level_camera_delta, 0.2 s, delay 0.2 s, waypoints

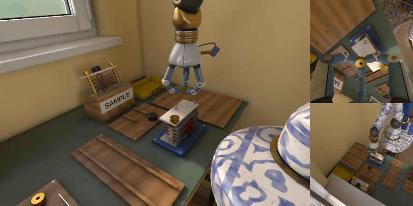R 77 237 480, -1 100 0, -26 0 -97, 20, tips 0 -19 132, 15 9 132, -15 9 132. Base. Camera 365, -2 49 87, 100 5 0

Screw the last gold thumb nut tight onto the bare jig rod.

R525506498501465499486t500507496i490495494m510495494 B500500500
